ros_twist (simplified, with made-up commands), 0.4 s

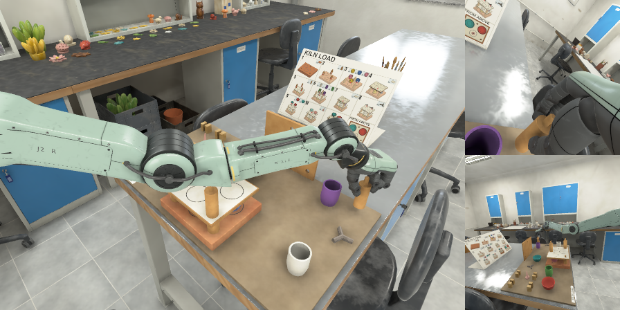R 858 -397 109, 16 -6 -98, 93 -34 17, 24, tips 19 31 149, 32 74 151, 8 74 150, -13 51 68. Base. Camera 215 -606 645, 51 61 -60, 77 -64 0

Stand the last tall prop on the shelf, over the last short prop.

twist: {linear: {x: 0.000, y: -0.001, z: 0.113}, angular: {x: 0.00, y: 0.00, z: 0.00}}
gripper: {position: 0.009}
thumb: {thumb_x: 0.000, thumb_y: 0.000, thumb_z: 0.000}
index: {index_x: 0.000, index_y: 0.000, index_z: 0.000}
middle: {middle_x: 0.000, middle_y: 0.000, middle_z: 0.000}
ring: {ring_x: 0.000, ring_y: 0.000, ring_z: 0.000}
cmd_vel: {linear: {x: 0.000, y: 0.000}, angular: {z: 0.000}}
